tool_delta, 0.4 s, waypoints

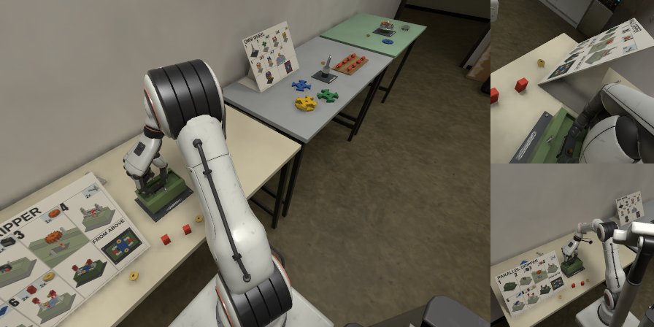R -318 676 501, 5 100 1, -65 4 -76, 18, tips 21 40 176, 21 94 177, 9 64 89, -15 61 79, -31 59 72. Base. Camera 756, 0 74 67, 100 0 0

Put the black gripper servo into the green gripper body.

R500500500500500500502t500499500i500502500m500500500r500500500l501499500 B500499500
